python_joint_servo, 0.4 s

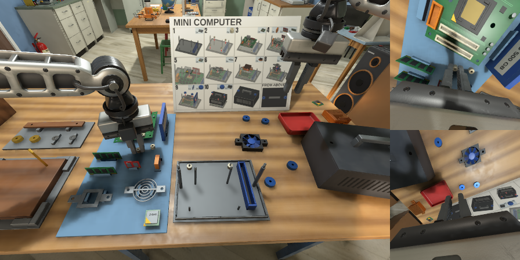R joints 107 53 -95 88 -80 99 -129, 480 -300 148, 0 0 -100, 27 96 0, 17. L joints 102 34 -110 104 -83 75 79, 425 121 17, -1 0 -100, 19 -98 0, 12. Torso joints 380. Base. Head -6 45. Camera 121 -8 372, 71 -7 -70, -10 -100 0
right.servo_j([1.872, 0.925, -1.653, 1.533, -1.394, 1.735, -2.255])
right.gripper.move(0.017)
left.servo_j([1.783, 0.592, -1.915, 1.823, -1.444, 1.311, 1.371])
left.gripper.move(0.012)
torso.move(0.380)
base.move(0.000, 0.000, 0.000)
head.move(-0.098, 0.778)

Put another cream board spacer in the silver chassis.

left.servo_j([1.872, 0.584, -1.843, 1.914, -1.360, 1.390, 1.424])
left.gripper.move(0.000)
